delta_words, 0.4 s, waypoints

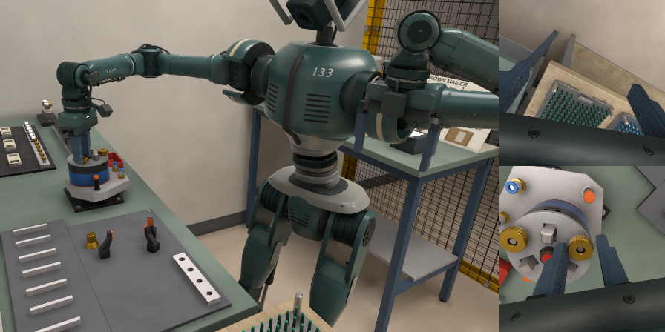R -413 400 986, 0 100 0, -10 0 -99, 32. L 264 234 668, 0 100 0, 77 0 -64, 110. Base. Camera 536, 2 38 93, 100 -6 0

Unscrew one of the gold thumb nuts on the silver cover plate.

R left 1 cw 55 L right 0 B500500500
